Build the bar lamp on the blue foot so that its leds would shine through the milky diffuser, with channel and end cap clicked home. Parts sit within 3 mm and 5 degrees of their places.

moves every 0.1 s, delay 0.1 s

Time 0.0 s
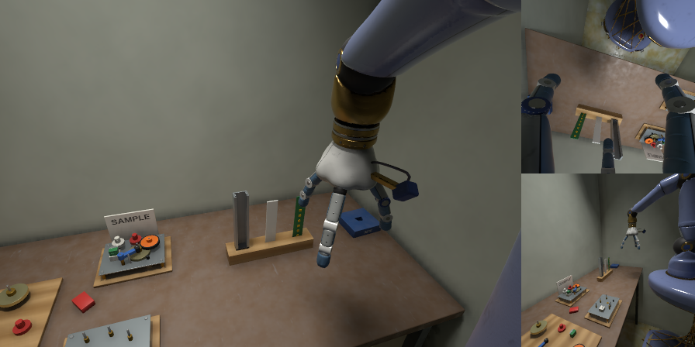C530 R532581336500600500400500493142t500418647i571541647m429541647e529492259

hold
R499500501t500506500i495497500m505497500
R497500504t500512500i490494500m510494500
R494501508500501500500i490494500m510494500
R490502512500502500500t500509499i491495499m509495499
R486503518500503500500t500506500i491495500m509495500
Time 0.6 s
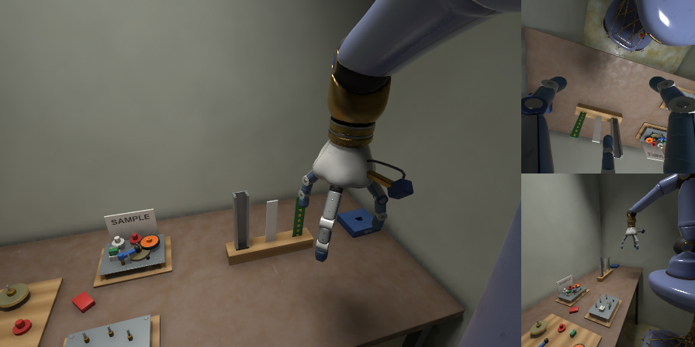C530 R531581338500600500400500493127t500429647i562536647m438536647e528492261

R482504523500504500500t500505500i490495500m510495500
R480505526500504500500t500506500i490494500m510494500
R479505527501504500500t500507500i490494500m510494500
R478505527501505500500t500508500i491494500m509494500
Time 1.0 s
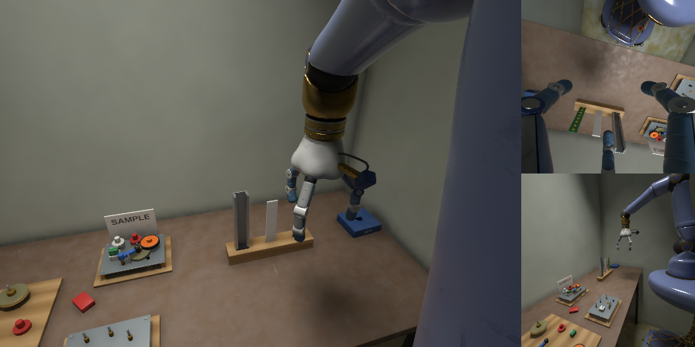C530 R523583347501600499400501499106t500436647i551530647m449530647e525494271

R477505528501505501500t500508500i496498500m504498500
R477505528501504501500t500508500i496498500m504498500
R478505528501504500500t500508500
R477505528500505500500t500499500i494497499m505497499
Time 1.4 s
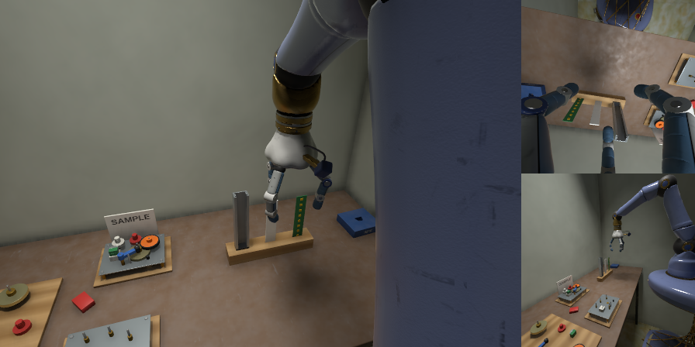C530 R513585359500600500400500506088t500445647i544525647m456525647e521498282

R477505528500505500500t500510499i483490497m517490497
R477505528501504500500t500503500i500499500m500499500
R477505528501504501500t500512499i492495499m508495499
R478505528501504501500t500499500i509505501m491505501
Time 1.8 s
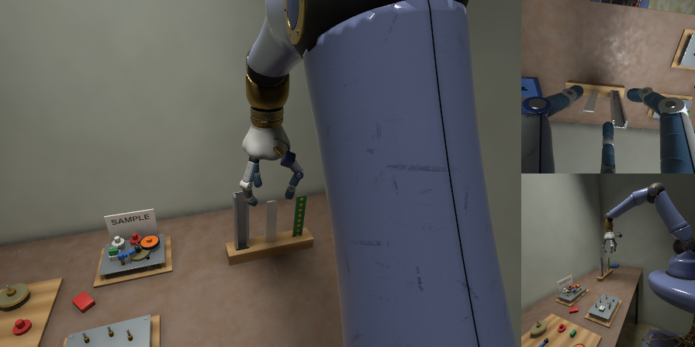C530 R502587371501600499401501513066t500453646i533519645m467519645e515504294

R479506527501504500500t500498500
R482505522501504500500
R485503518501503501500m497502500
R490502513501502501500
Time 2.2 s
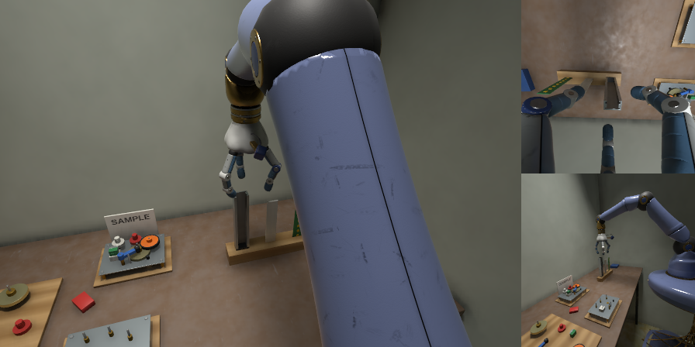C530 R493590382501600499402501519078t500453646i540523646m459523646e510512304

R494501508
R497500504501501500500
hold
R500500500500500500500
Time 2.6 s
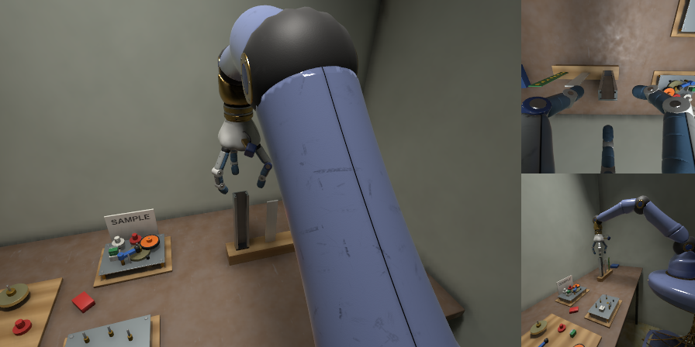C530 R489590386500600500402500521079t500452646i542524646m459524646e508516308

hold
Rt500501500i499500500m501500500
R500501500t500506500i495497500m505497500
R500504500t500512500i490494500m510494500
R500510500t500504500i494497500m506497500
R500516499t500513497i483490496m517490496
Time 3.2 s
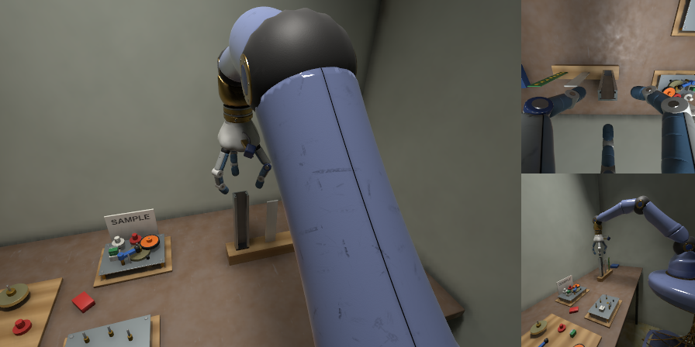C530 R489591386500600500402500521070t500458647i538522646m462522646e508516308

R500520500t500503500i498499500m502499500
R501522500t500506499i494496499m506496499
R501524500t500513497i485492495m515492495
R500524500t500499501i502501501m498501501
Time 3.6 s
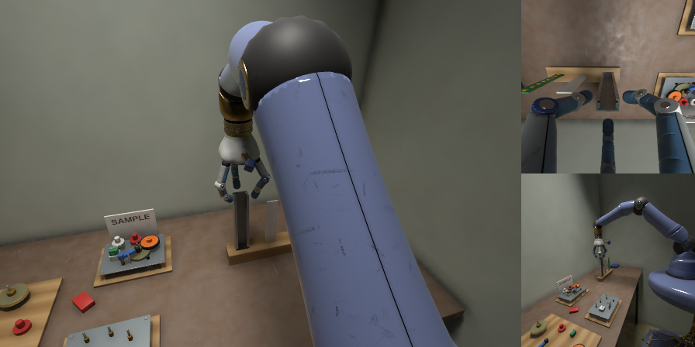C530 R489600386500600500402501521051t500465646i529517645m471517645e507518310

R500523500
R500523500i511506504m489506504
R501522500e495506504
R501522500i502501500m498501500
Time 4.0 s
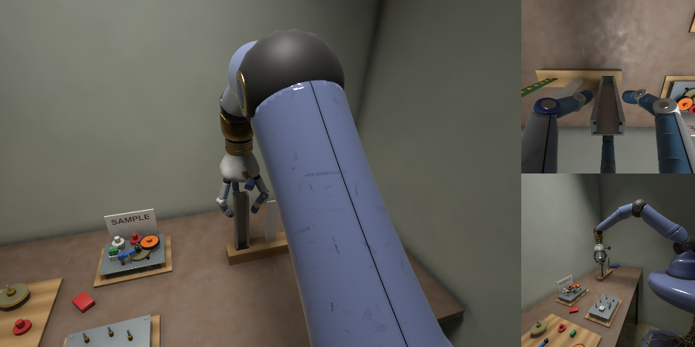C530 R489610386500600500402500521052t500466646i529517646m471517646e507520312

R500517500t500499500
R500510500
R500505500
hold
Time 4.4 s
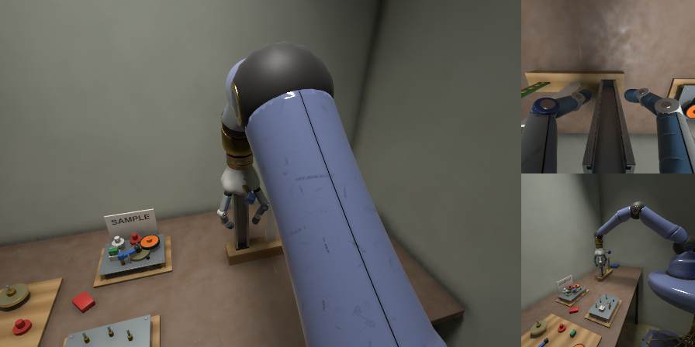C530 R489618386500600500402500521055t500464647i531518646m469518646e505523314

hold
hold
hold
hold
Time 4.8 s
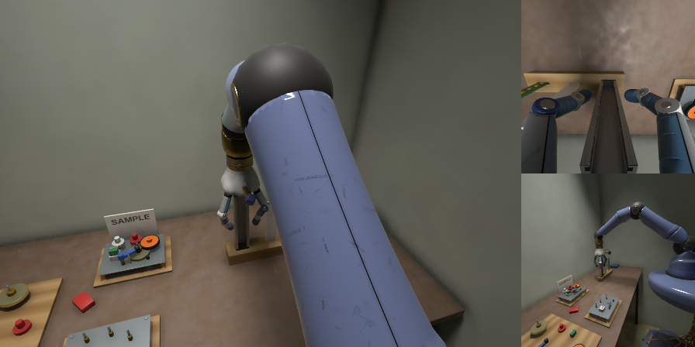C530 R489618386500600500402500521056t500464647i531518646m469518646e505523314

hold
hold
hold
hold
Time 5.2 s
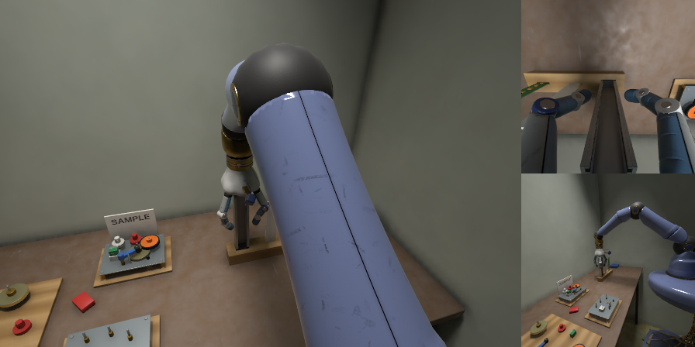C530 R489618386500600500402500521056t500464647i531518646m469518646e505523314

hold
hold
hold
Rt500503500i497499500m503499500
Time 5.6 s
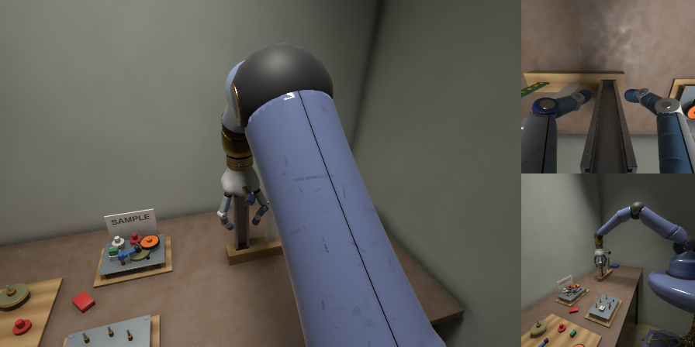C530 R489618386500600500402500521056t500464647i531518646m469518646e505523314

Rt500505500i496498500m504498500
Rt500505500
Rt500505500i496498500m504498500
Rt500505500i496498500m504498500
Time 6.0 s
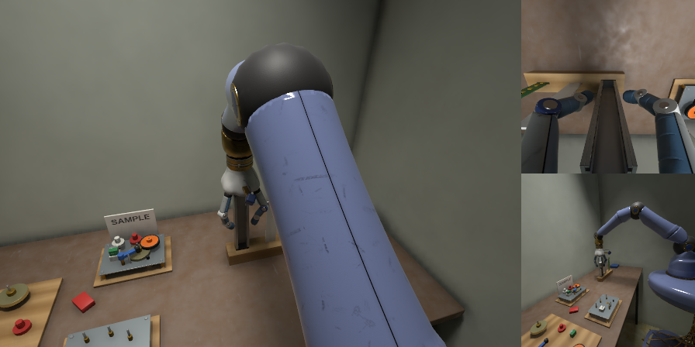C530 R489618386500600500402500521048t500468647i528516646m472516646e505523314

Rt500505500i496498500m504498500
Rt500505500i496498500m504498500
Rt500500499i501500500m504498500
Rt500499500i501500500m504498500
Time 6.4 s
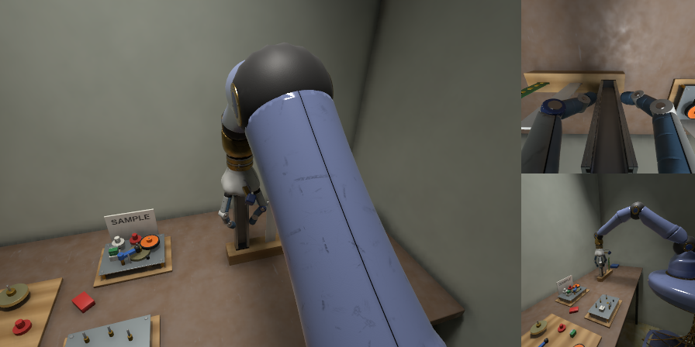C530 R489618386500600500402500521040t500473647i525515647m476514646e505523314

Rm504497500
Rm504497500
Rm504497500
Rm504498500
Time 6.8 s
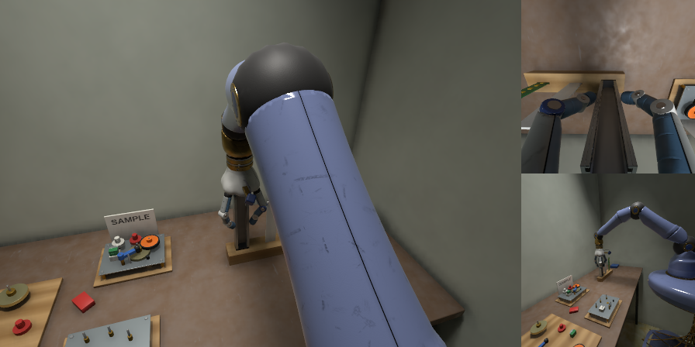C530 R489618386500600500402500521038t500472647i526515647m481511646e505523314

Rm504498500
Rm504498500
Rm504498500
Rm504497500
